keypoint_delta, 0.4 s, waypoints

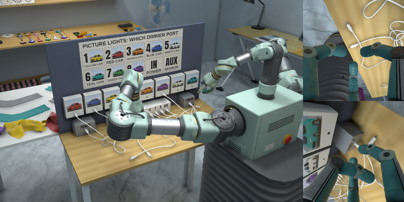R 301 795 1637, -42 81 42, 28 55 -79, 28, tips 0 28 102, 17 10 147, -16 9 147. L -80 755 1164, -1 100 0, -60 0 80, 28, tips 0 22 132, 19 -11 133, -18 -11 133. Base. Camera 924, 0 47 88, 100 0 0

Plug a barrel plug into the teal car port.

R501498483531511505506500504t500500500i499500500m500500500 L499500501504501496498501503t500500500i500500499m500500500 B500500500
